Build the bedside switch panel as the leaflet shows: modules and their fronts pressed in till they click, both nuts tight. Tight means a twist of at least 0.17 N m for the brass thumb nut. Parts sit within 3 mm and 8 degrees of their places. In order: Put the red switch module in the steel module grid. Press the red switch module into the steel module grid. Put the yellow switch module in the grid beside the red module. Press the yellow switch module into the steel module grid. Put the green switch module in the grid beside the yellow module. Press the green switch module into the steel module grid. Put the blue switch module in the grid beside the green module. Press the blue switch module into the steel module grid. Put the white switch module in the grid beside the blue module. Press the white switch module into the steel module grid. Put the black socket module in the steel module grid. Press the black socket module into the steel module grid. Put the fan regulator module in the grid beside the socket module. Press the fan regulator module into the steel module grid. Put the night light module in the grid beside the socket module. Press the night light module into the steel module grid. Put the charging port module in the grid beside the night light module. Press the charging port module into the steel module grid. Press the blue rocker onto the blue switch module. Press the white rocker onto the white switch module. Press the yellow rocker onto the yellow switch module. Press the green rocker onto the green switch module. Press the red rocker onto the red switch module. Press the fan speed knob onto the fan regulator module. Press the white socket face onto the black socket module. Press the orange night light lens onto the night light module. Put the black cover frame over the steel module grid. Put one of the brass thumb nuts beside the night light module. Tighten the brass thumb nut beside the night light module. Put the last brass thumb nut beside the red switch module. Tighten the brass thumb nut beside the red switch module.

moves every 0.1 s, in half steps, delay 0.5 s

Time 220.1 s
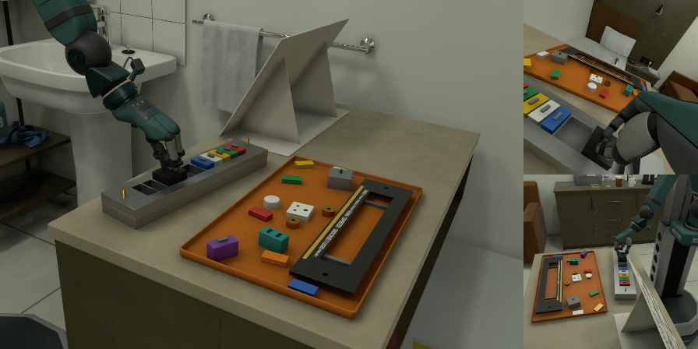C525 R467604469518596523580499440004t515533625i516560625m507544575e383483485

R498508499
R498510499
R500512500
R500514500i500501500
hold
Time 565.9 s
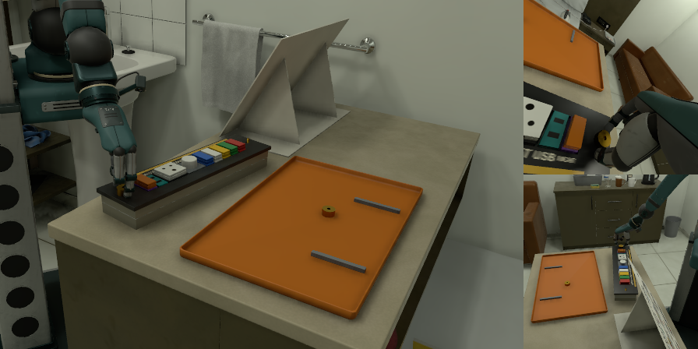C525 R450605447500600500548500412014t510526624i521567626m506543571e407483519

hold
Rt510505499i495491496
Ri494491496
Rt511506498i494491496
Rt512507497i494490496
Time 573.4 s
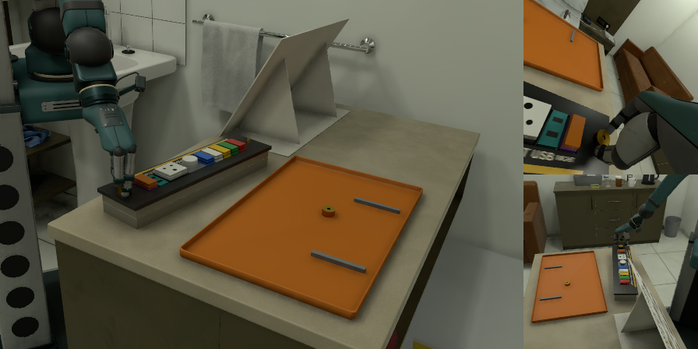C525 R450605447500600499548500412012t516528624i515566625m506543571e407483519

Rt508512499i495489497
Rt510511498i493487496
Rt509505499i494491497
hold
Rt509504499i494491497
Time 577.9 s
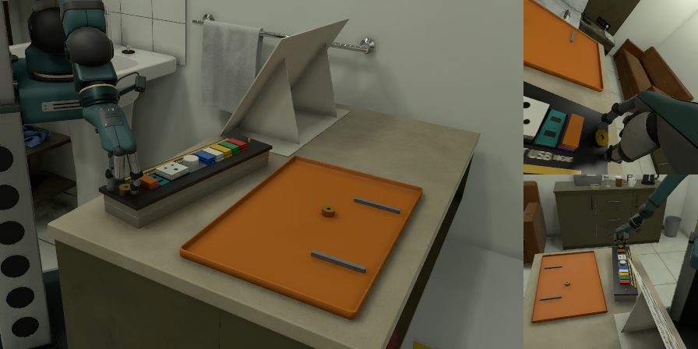C525 R450605447500600499548500412002t501535624i531561626m506543571e407483519

Rt510505498i494492496
Rt511507497i495492496
Rt511508497i495492497
Rt511509497
hold
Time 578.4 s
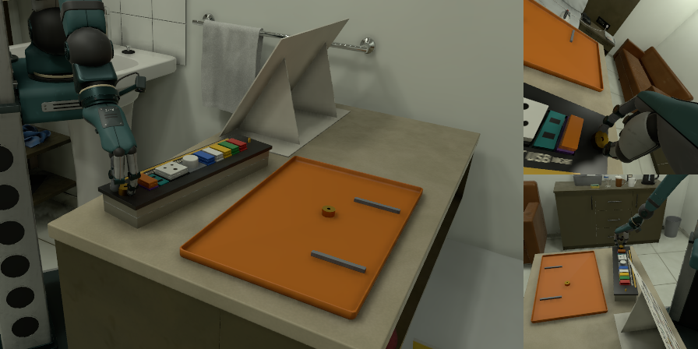C525 R450605447500600499548500412000t505537624i525559625m506543571e407483519

Rt505495501i499505501
Rt501489501i499511501
Rt498489501
Rt492495500i505504500
Rt487502500i512498500
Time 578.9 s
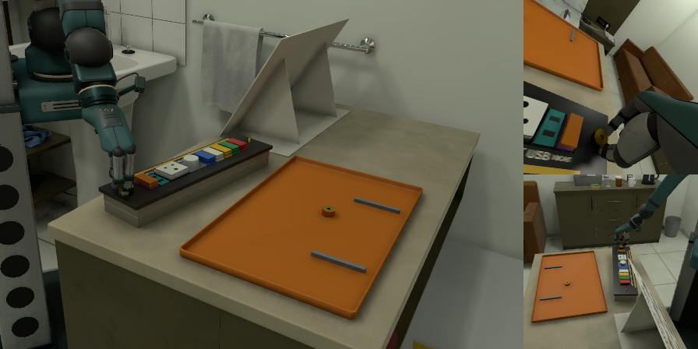C525 R450605447500600500548500412003t512534623i516560624m506543571e407483518

Rt485506500i514494500
Rt490508500i509493500
Rt498509500i501491499
Rt506511500i495487498
Rt510512499i493485496
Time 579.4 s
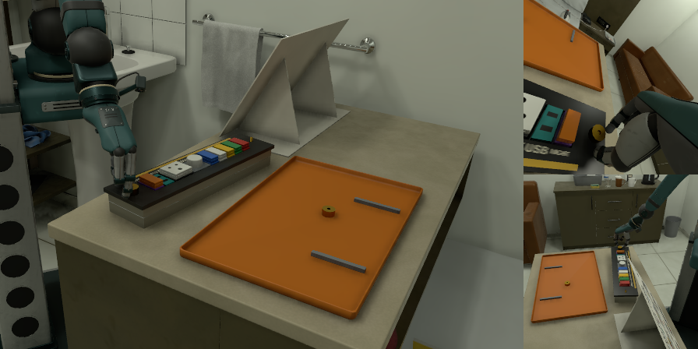C525 R450605447500600500548500412014t514526624i517568625m506543571e407483519

Rt509506500i494490497
Rt506501500
Rt504499500i497498499
Rt505499499i497498499
Rt506499498i496499498
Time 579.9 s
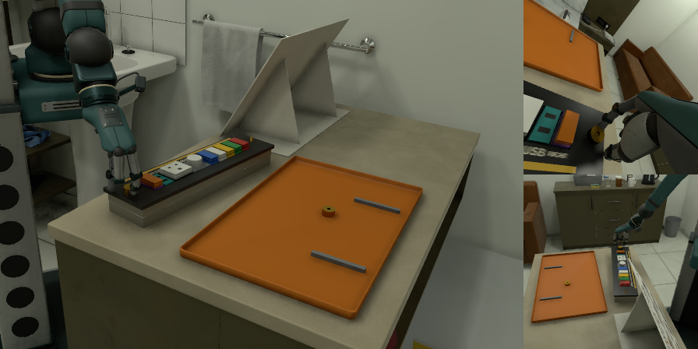C525 R450605447500600499548499412000t502537624i529560625m506543571e407483519

Rt507499499i496499499
Rt507499499i496499499
Rt508499500
hold
Rt505486504i497511503
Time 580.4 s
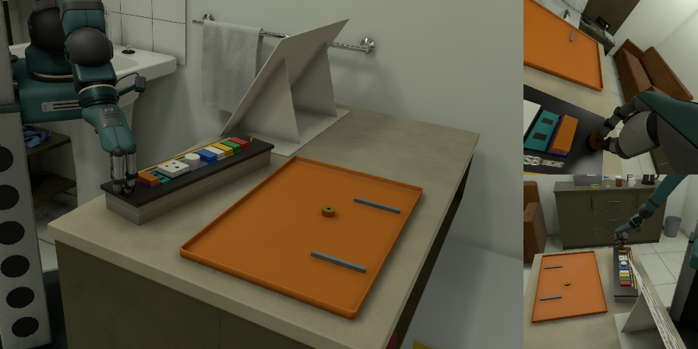C525 R450605447500600499548500412000t509543623i522553623m506543571e407483518

Rt505483503i497514503
Rt504483503i498513502
Rt498489502i503506501
Rt492495501i510501500
Rt487501501i514495500
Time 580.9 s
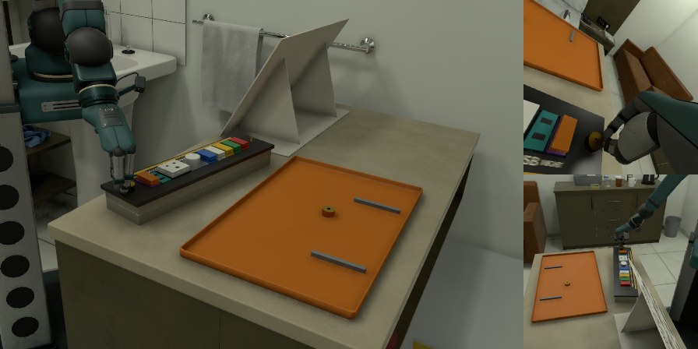C525 R450605447500600499548500412000t511543621i517553622m506543571e407483519

Rt488505500i512493499
Rt495508500i505492499
Rt503510499i497491498
Rt509512499i494489497
Rt510507500i495492498
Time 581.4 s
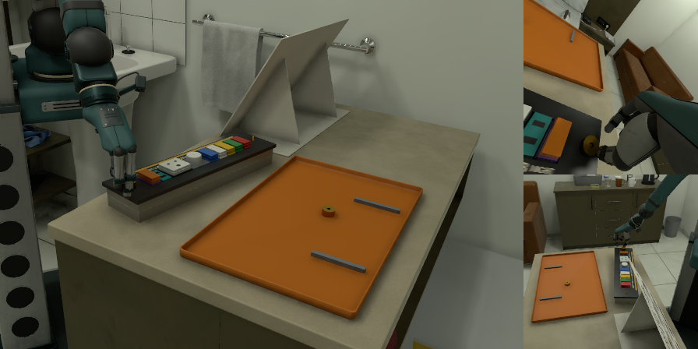C525 R450605447500600500548500412012t510528624i519567626m506544571e407483519

Ri497496499
Rt504500500i498500500
Rt503500499i497501500
Rt504499498
Rt504500498i496501499
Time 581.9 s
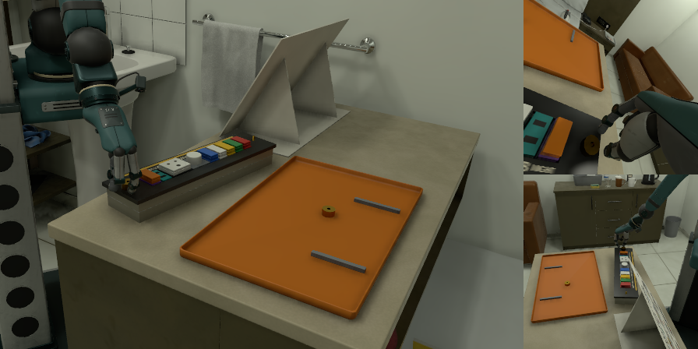C525 R450605447500600500548500412000t504539624i527554623m506544571e407483519

Rt505500498i496501499
Rt505501499i496501500
Rt505501499
Rt501489502i497510503
Rt500487503i498513503
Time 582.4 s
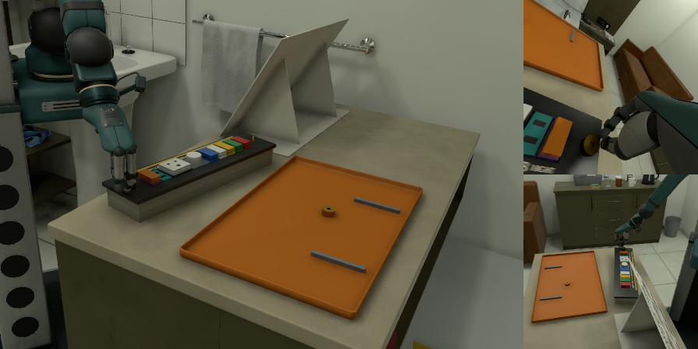C525 R450605447500600500548500412000t512542623i522551622m506544571e407483519

Rt500486502i498513502
Rt498490501i501507500
Rt493493501i507502500
Rt487499501i512497500
Rt486504501i513493500
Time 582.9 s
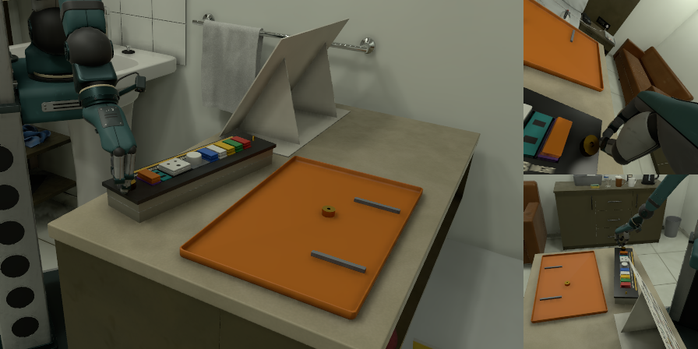C525 R450605447500600499548500412000t517540622i516556623m506544571e407483519

Rt491507500i508492500
Rt500509500i501491499
Rt507511499i495489498
Rt510511499i494489497
Rt509505499i496494498
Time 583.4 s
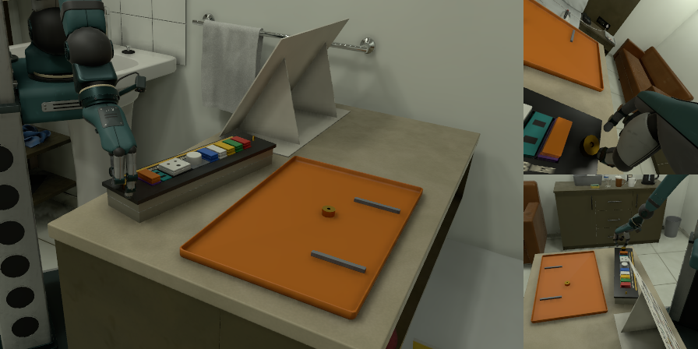C525 R450605447500600500548500412013t508528624i522567625m506544571e407483519

Ri498499499
Rt504499500i498501500
Rt503499499i497502500
Rt504499499i497502500
Rt505499498i496501499
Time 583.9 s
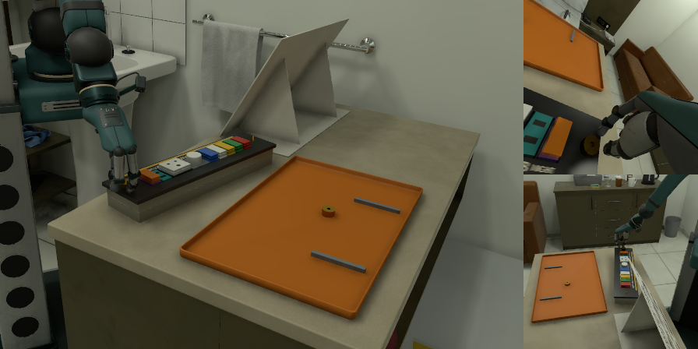C525 R450605447500600500548500412000t506541624i525552623m506544571e407483519

Rt505500499i496501500
Rt505501499
hold
Rt501488502i498512503
Rt500485502i497514502
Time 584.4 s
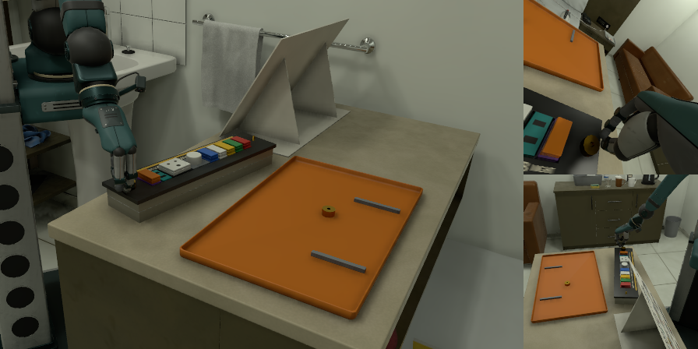C525 R450605447500600499548500412000t512543623i522551622m506544571e407483519

Rt499485502i498512501
Rt495489502i504505500
Rt489495501i511500500
Rt486503501i514495501
Rt489507500i511493500
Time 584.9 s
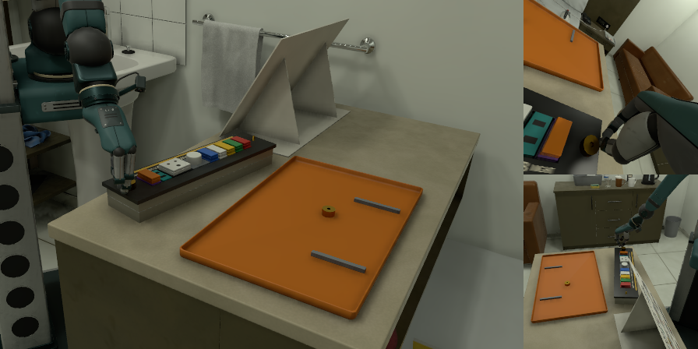C525 R450605447500600499548500412000t516540622i517556623m506544571e407483519

Rt497509500i504492499
Rt505511499i497490498
Rt509512499i493488497
Rt509506500i494492498
Rt506502500i497497499
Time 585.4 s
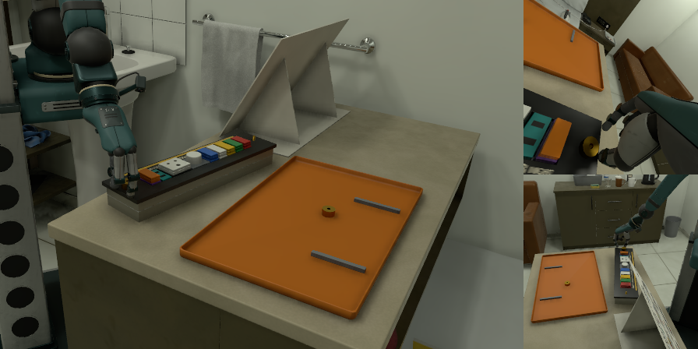C525 R450605447500600500548500412012t505528624i526566625m506544571e407483519

Rt504500500i498501500
Rt503499499
Rt504499498i497501499
Rt505500498i497501499
Rt505500499i496501500
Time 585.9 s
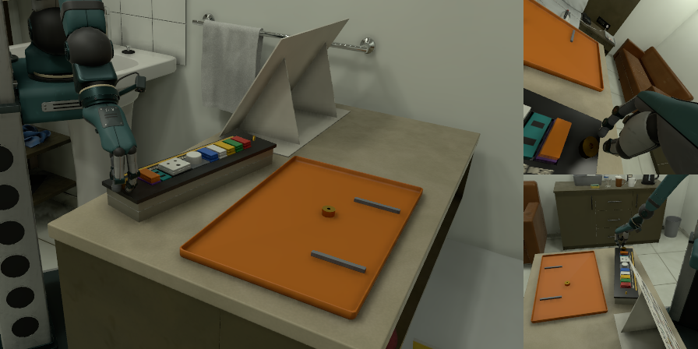C525 R450605447500600500548500412000t508543624i524550623m506544571e407483519

Rt505501499i496501501
Rt505501499
Rt501489502i497511503
Rt500486502i498513502
Rt499486502i498513502
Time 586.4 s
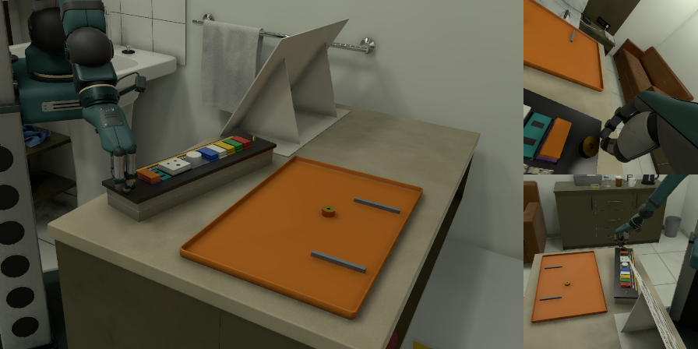C525 R450605447500600499548500412000t513542622i521552622m506544571e407483519

Rt496489501i502506500
Rt490493502i508501500
Rt485499502i513496500
Rt486504501i513493500
Rt493508499i507493499
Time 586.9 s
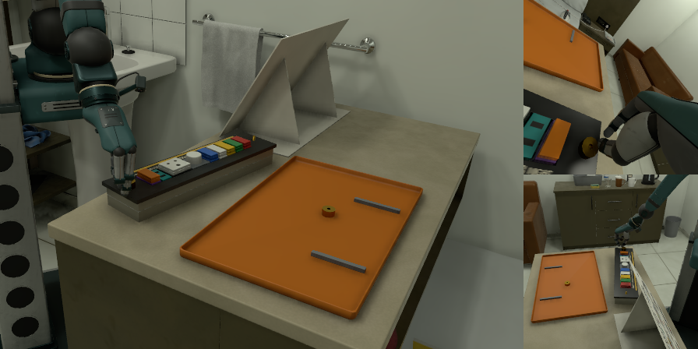C525 R450605447500600499548499412000t517538622i516559625m506544571e407483519

Rt502510499i499491498
Rt508511499i494489498
Rt509510499i494489498
Rt508504500i496495499
Rt506500500
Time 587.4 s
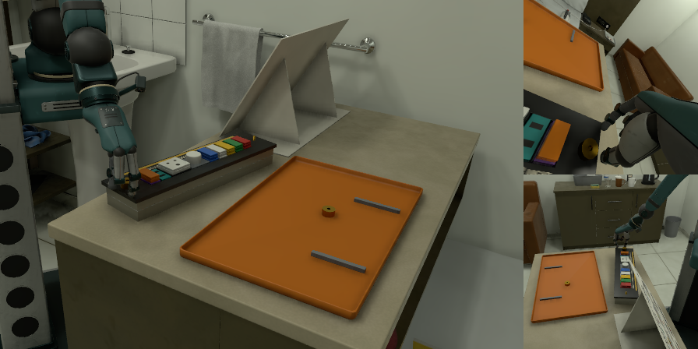C525 R450605447500600500548500412009t501530625i528564625m506544571e407483519

Rt504499499i498502499
Rt504499498i498502499
Rt504499498i497502499
Rt505499499i496501500
Rt505500499i496501500
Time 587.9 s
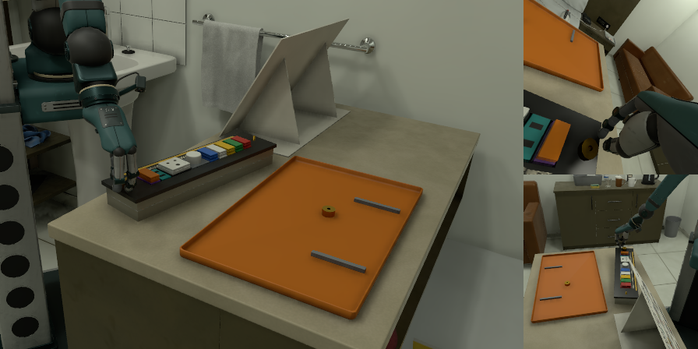C525 R450605447500600500548500412000t509543623i524549623m506544571e407483519

Rt505501499
hold
Rt500488502i498512503
Rt499485503i497515503
Rt497487502i499512502
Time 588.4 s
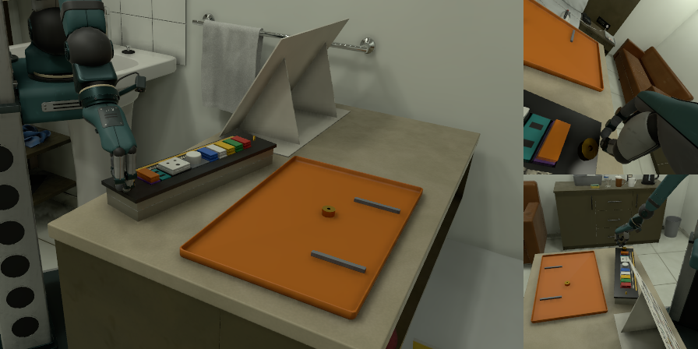C525 R450605447500600499548500412000t514541622i520552622m506544571e407483519

Rt492492502i505505501
Rt487496501i512498500
Rt486502501i514494500
Rt490507500i509492500
Rt498509500i501492499
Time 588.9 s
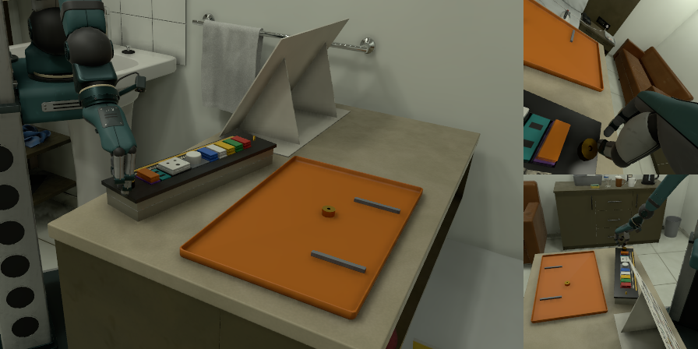C525 R450605447500600499548499412004t517535623i516563625m506544571e407483519

Rt506511499i496489498
Rt510511499i494488497
Rt509505499i496493498
Rt506501500i497498499
Rt504499499
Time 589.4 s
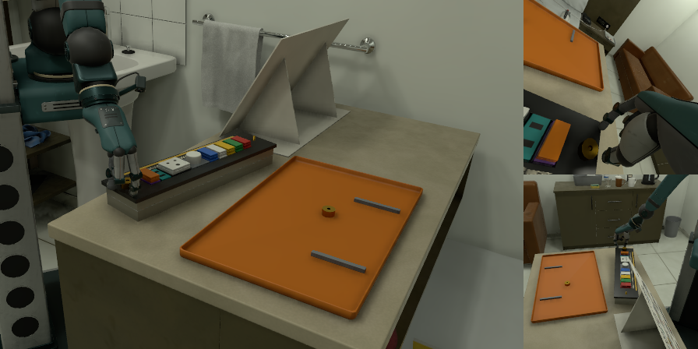C525 R450605447500600500548500412007t500531624i530562625m506544571e407483519

Rt503499499i497502499
Rt504499498i497502499
Rt504500499i496502500
Rt505500499i496501500
Rt505501499
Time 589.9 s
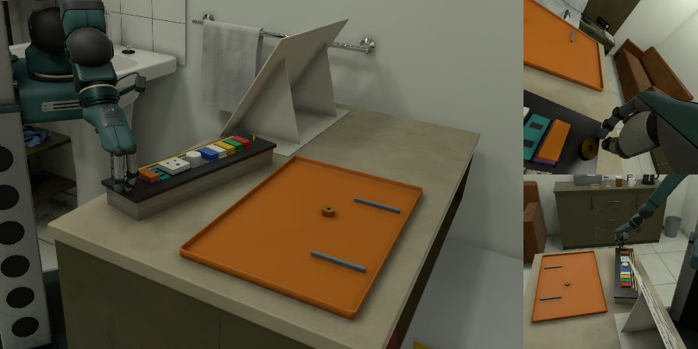C525 R450605447500600500548500412000t511543623i524549623m506544571e407483519

Rt505501499i498500500
Rt501489502i498511503
Rt500486502i498514503
Rt498487502i498513502
R499502502t495491501i503506500
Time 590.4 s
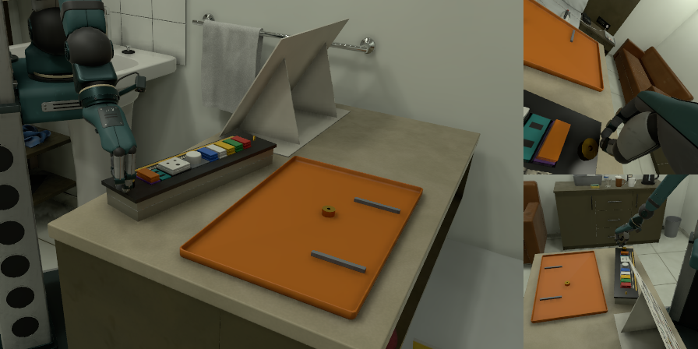C525 R450605447500600499548500412000t514541622i519553622m506544571e407483519

Rt489495501i509500500
Rt485500501i513495500
Rt487505501i512493500
Rt495507500i505492499
Rt504510500i498491499
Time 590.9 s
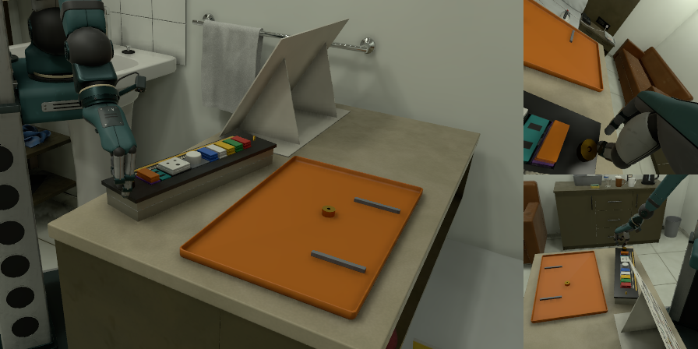C525 R450605447500600499548499412007t516533623i515566625m506544571e407483519

Rt509512499i494489498
Rt510507500i495492498
hold
Rt505500499i498499499
Ri497501499
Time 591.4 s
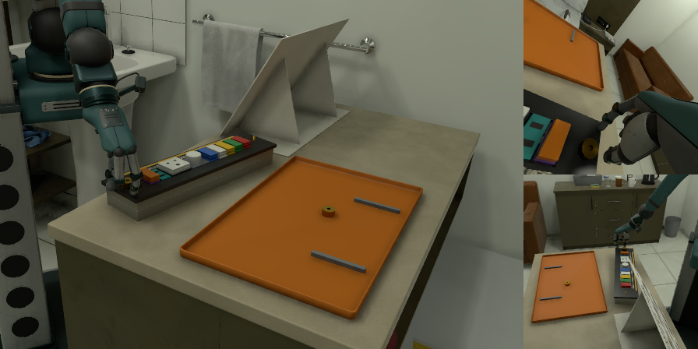C525 R450605447500600500548500412004t499533624i530561625m506544571e407483518

Rt504499498i497501499
Rt504499499i496501500
Rt505500498i496501500
Ri496501500
Rt505502499i498500500
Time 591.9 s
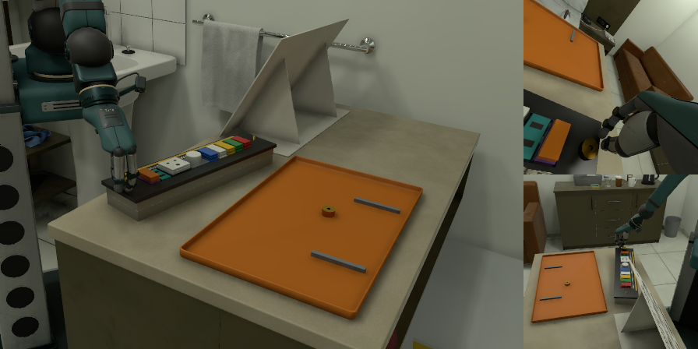C525 R450605447500600500548500412000t511543624i524550622m506544571e407483518

Rt501490502i497511503
Rt500487502i498513503
Rt499486502i498513502
Rt498490501i501507500
Rt492493501i507502500
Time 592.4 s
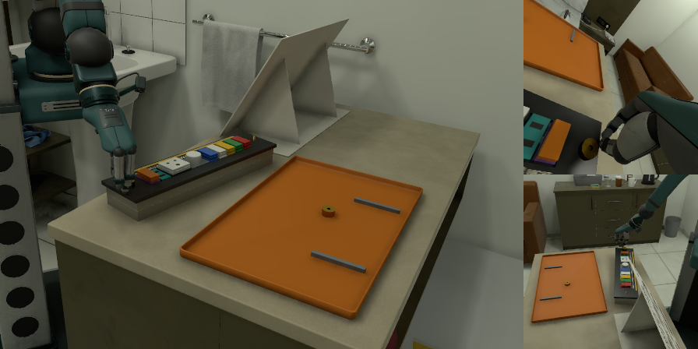C525 R450605447500600500548500412000t515541622i518553622m506544571e407483518

Rt486498501i512497500
Rt485503501i513493500
Rt491507501i508493500
Rt501509500i501491499
Rt508512499i495489498
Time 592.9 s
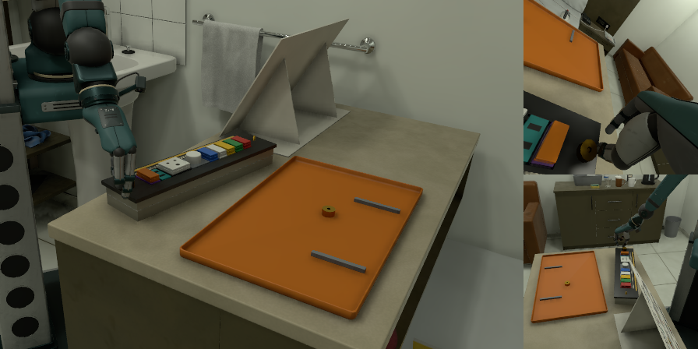C525 R450605447500600499548499412009t515532623i515567625m506544571e407483518

Rt510512498i494489497
Rt508505499i496494498
Ri498499499
Rt504498500i498501500
Rt503498499i497502500
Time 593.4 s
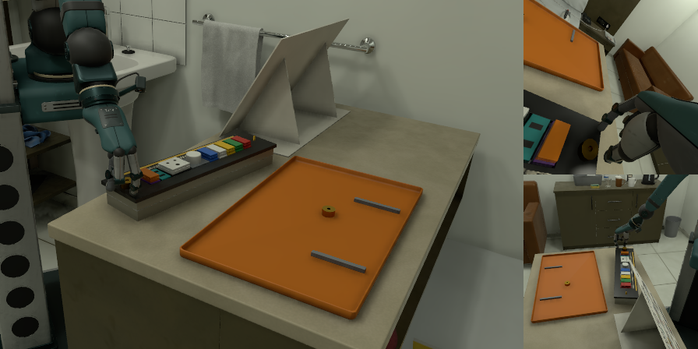C525 R450605447500600500548500412003t500534625i530559625m506544571e407483518

Rt504499499i496501500
Rt505500499i496501500
Rt505500499i496501500
Rt506501499
hold
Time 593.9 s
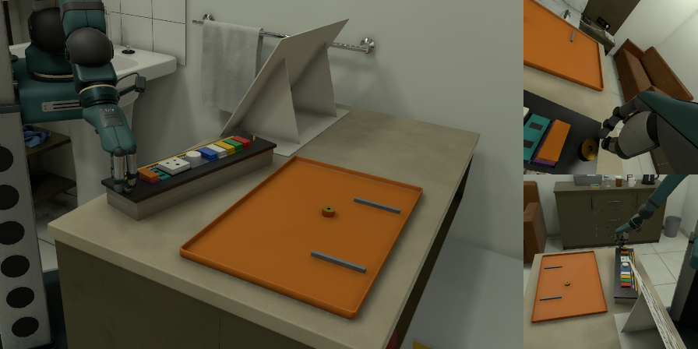C525 R450605447500600500548500412000t511543623i523550622m506544571e407483518

Rt501488502i498512503
Rt500485502i498515503
Rt498487502
Rt493491501i504505500
Rt488496501i511499500
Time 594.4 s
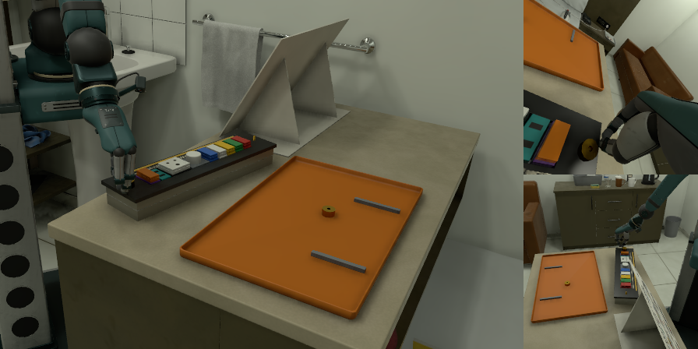C525 R450605447500600500548500412000t516541622i517553623m506544571e407483518

Rt485501501i514495500
Rt489506500i511493499
Rt496509500i503492499
Rt505511499i497490498
Rt509512498i493488497
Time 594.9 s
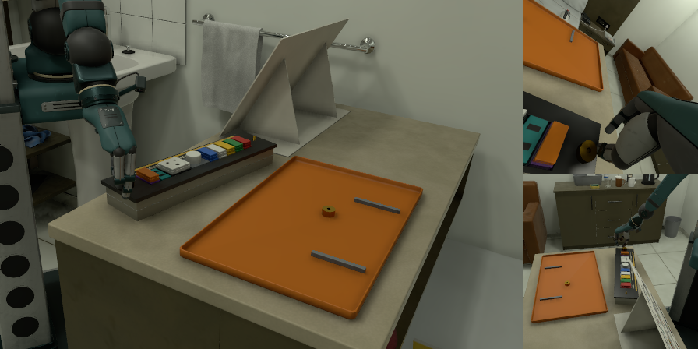C525 R450605447500600499548499412010t514531623i516567626m506544571e407483518

Rt510506499i495492498
Ri497497499
Rt504499500i498501500
Rt503499500i498502500
Rt504499499i497501500
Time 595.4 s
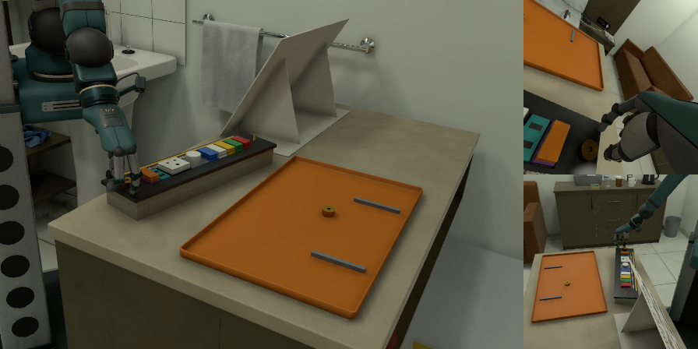C525 R450605447500600500548500412000t501537624i529557624m506544571e407483518

Rt504500499i496501500
Rt505500498i496501499
Rt505501499i497500500
Rt505501499i498500500
Rt501489502i497511503
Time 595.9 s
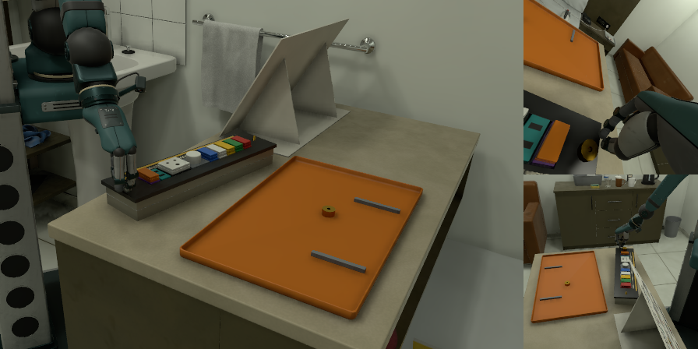C525 R450605447500600500548500412000t512542623i522551622m506544571e407483518

Rt500486502i498514502
Rt499487502i498513502
Rt496491501i502507500
Rt490495501i508501500
Rt486499501i513496500
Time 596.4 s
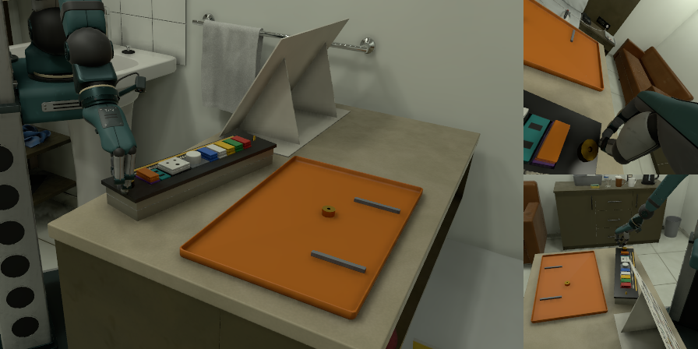C525 R450605447500600499548500412000t516541622i517553623m506544571e407483518

Rt486505500i513493500
Rt493508500i507492500
Rt502510500i499491499
Rt508511499i494488497
Rt509510499i493489497
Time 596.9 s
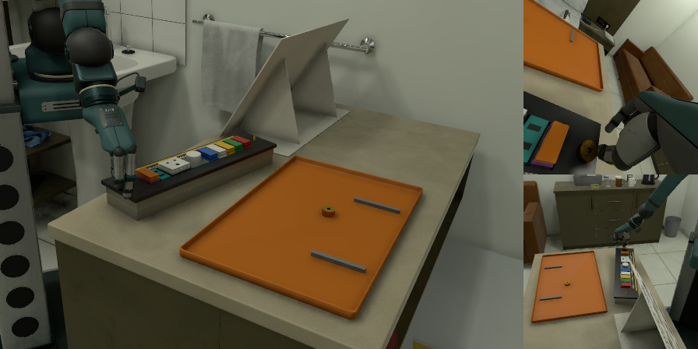C525 R450605447500600500548500412012t512529624i518568625m506544571e407483518

Rt508504499i496495498
Ri498500500
Rt504498499i499502500
Rt504498499i498502500
Rt505499499i497501500
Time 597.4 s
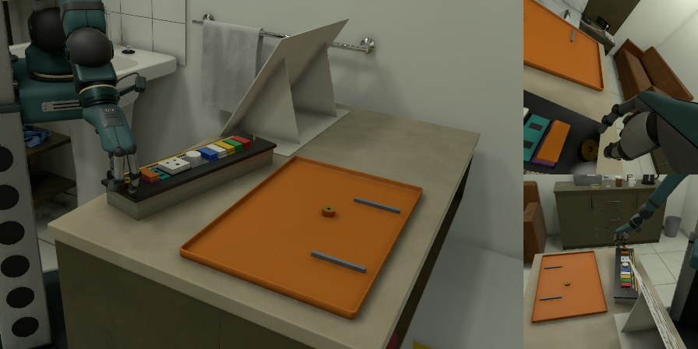C525 R450605447500600500548500412000t502537624i529557625m506544571e407483518

Rt505500499i496501500
Rt505501499i496500500
Rt505501499
hold
Rt500488502i497513502
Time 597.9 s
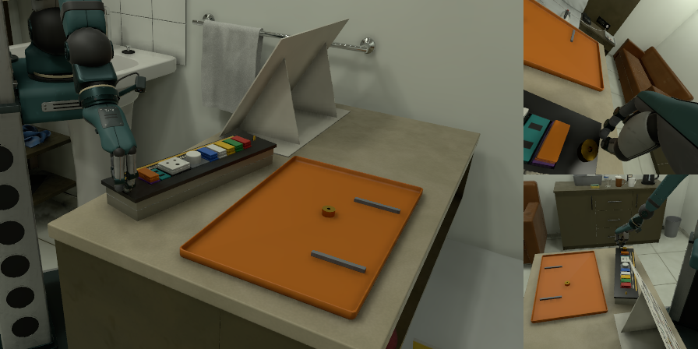C525 R450605447500600500548500412000t512542622i522551622m506544571e407483518

Rt499485502i497515502
Rt497487502i499513502
Rt493493501i506505500
Rt487497501i511498500
Rt485503501i513494500
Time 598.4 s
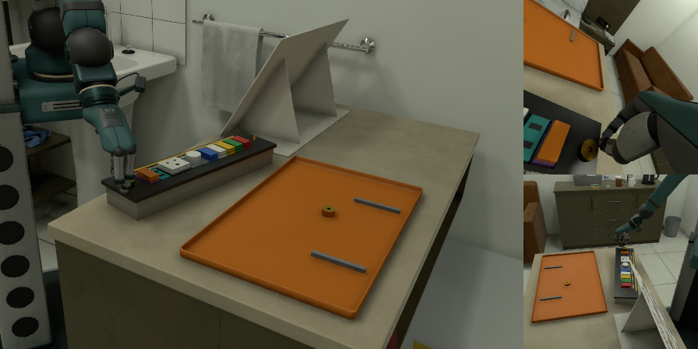C525 R450605447500600500548500412000t517541622i517553623m506544571e407483518

Rt490507500i510493500
Rt498509499i502492499
Rt506511499i496489498
Rt509511499i493488497
Rt509505500i495493498
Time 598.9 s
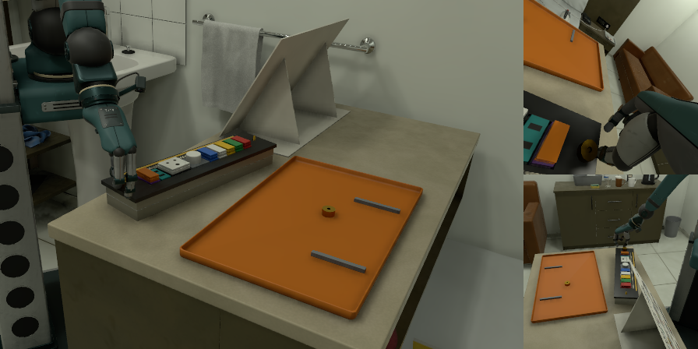C525 R450605447500600500548500412012t509528624i521567625m506544571e407483518

Ri498498499
Rt505499500i499501500
Rt504499499i498502500
Rt504499499i497502500
Rt504500498i496501499
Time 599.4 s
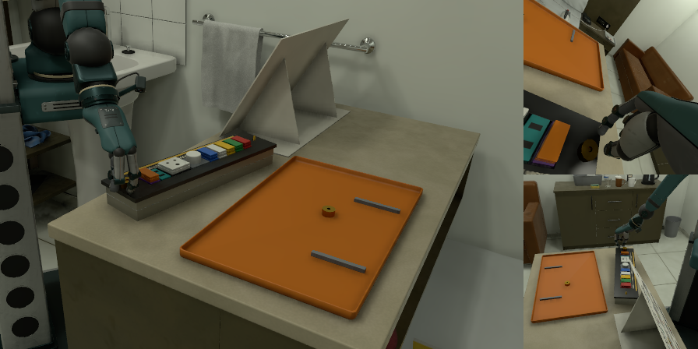C525 R450605447500600500548500412000t505541624i526552623m506544571e407483518

Rt505500499i496501500
Rt505501498i497500500
hold
Rt500489502i497511503
Rt500486503i498514503
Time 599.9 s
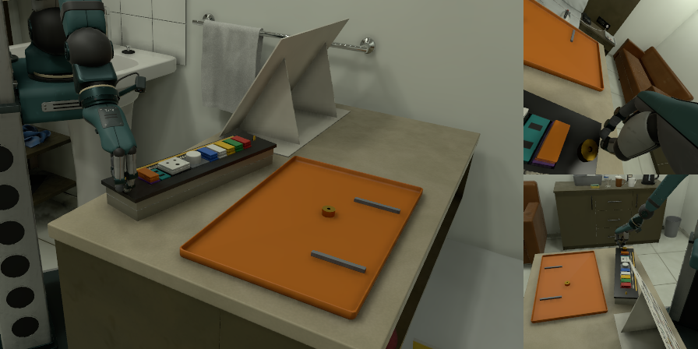C525 R450605447500600500548500412000t513542623i521552622m506544571e407483518

Rt499486502i498513502
Rt495492501i503506500
Rt489495501i509500500
Rt485501501i513495500
Rt487505500i512493500
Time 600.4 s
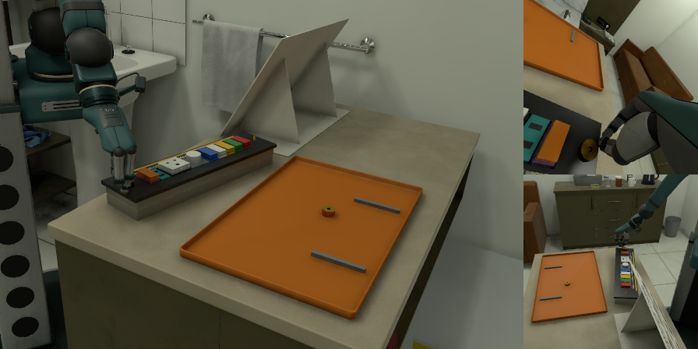C525 R450605447500600500548500412000t517539622i517555623m506544571e407483518

Rt495508500i505492499
Rt504510499i498491498
Rt509512499i494489497
Rt510507500i495492498
Rt507503500i497496499
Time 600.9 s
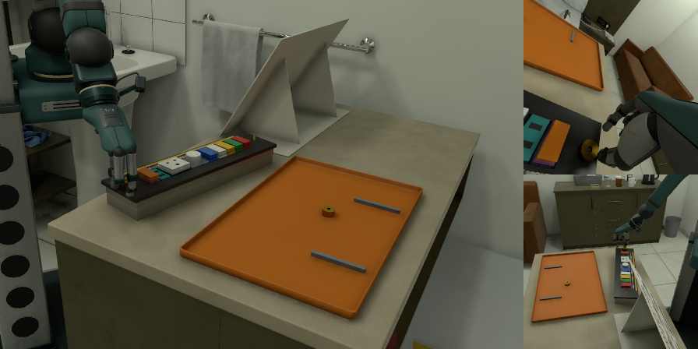C525 R450605447500600500548500412012t505528624i524566625m506544571e407483518

Rt505500500i498500500
Rt504500499i498501500
Rt503499498i497501499
Rt504500498i497501499
Rt504500499i496501500
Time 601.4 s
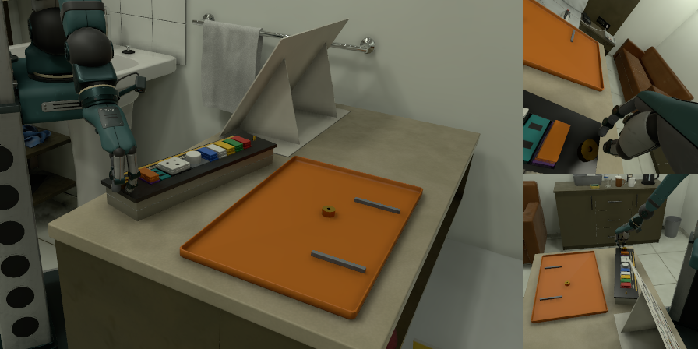C525 R450605447500600500548500412000t508542624i525551623m506544571e407483518

Rt505501499i496501500
Rt505501499
Rt501489502i497510503
Rt500487502i498513503
Rt499486502i498513502
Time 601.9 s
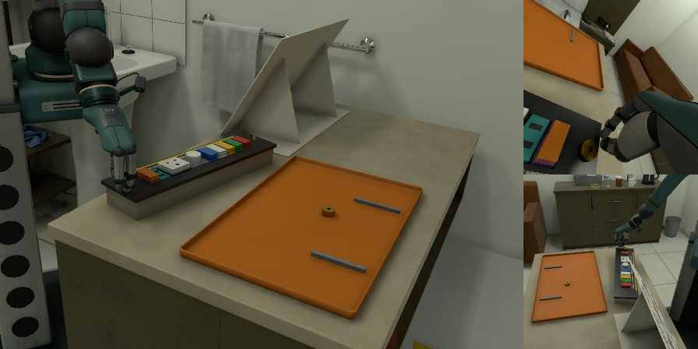C525 R450605447500600500548500412000t513542622i521552622m506544571e407483518

Rt498491501i501507500
Rt492494501i507502500
Rt486499501i512497500
Rt485503500i513493500
Rt491507500i508492500
